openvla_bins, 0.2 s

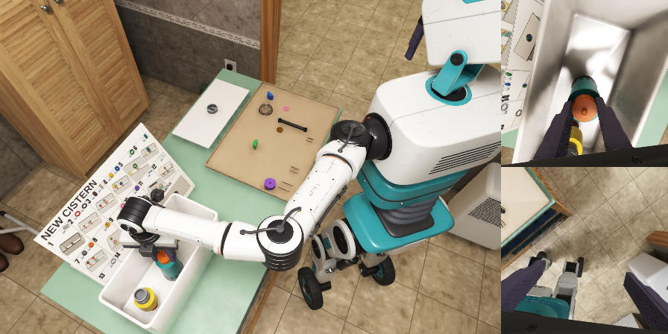R 560 -365 1046, 0 55 83, 95 -25 16, 128. L -234 242 904, 1 55 83, 100 3 -3, 36. Base. Camera 1849, 0 -55 -83

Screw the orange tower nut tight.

128 128 128 128 128 128 255 128 128 128 127 171 194 52 128 128 128
